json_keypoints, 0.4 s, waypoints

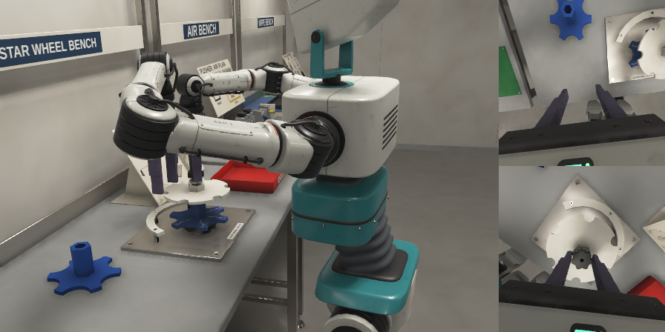R 486 -51 182, 0 0 -100, 67 -74 0, 47. L 381 237 266, 0 0 -100, 17 -99 0, 66. Base. Camera -247 1072 629, 42 -85 -31, -90 -44 -3
{"right": {"points": [485.7, -51.2, 302.0, 463.0, -26.1, 182.1, 508.0, -75.8, 182.0]}, "left": {"points": [381.0, 236.2, 386.0, 388.3, 194.3, 265.9, 374.1, 278.9, 266.2]}, "base": [0.0, 0.0, 0.000]}

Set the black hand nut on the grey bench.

{"right": {"points": [487.3, -51.0, 301.3, 459.8, -20.2, 181.4, 514.5, -81.3, 181.2]}, "left": {"points": [381.4, 236.2, 385.9, 388.7, 194.4, 265.7, 374.5, 278.9, 266.0]}, "base": [-0.1, 0.0, 0.000]}
